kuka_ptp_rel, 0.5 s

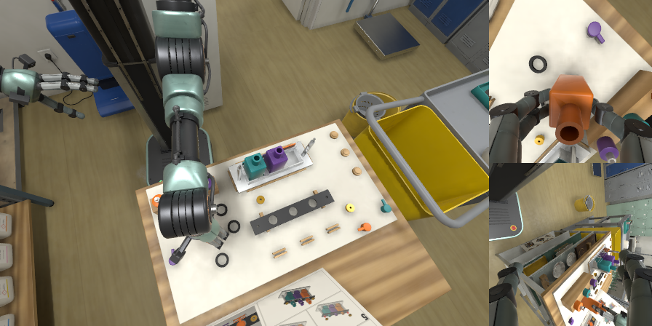R joints -42 8 136 55 -90 -83, 189 -77 196, -3 76 -65, 1 65 76, 126, tips 0 -75 146, 12 74 147, -12 74 147. L joints 26 -6 70 -6 -96 49, 559 193 110, 1 1 -100, -68 -74 -1, 44, tips 0 31 145, 12 -30 147, -12 -31 146. Torso joints 945. Base. Camera 628 252 692, -37 11 -92, 18 98 5

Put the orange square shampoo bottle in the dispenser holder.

R: PTP_REL {A1 0.12, A2 0.30, A3 -0.11, A4 0.25, A5 0.14, A6 0.14}
L: PTP_REL {A1 -7.89, A2 13.24, A3 13.29, A4 11.24, A5 -4.54, A6 -10.29}
L: GRIP(29.3)
